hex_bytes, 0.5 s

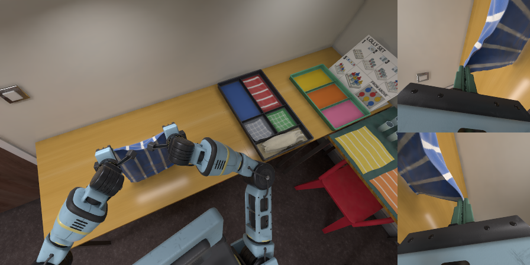R -93 737 389, -31 66 69, -27 -75 60, 2. L -303 735 293, -31 66 69, 27 76 -60, 2. Base. Camera 1943, 4 89 46, 100 -4 0

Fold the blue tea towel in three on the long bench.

7EEA1E7D777B800801FFF7F45CE7D888D8087FDFFF800800800
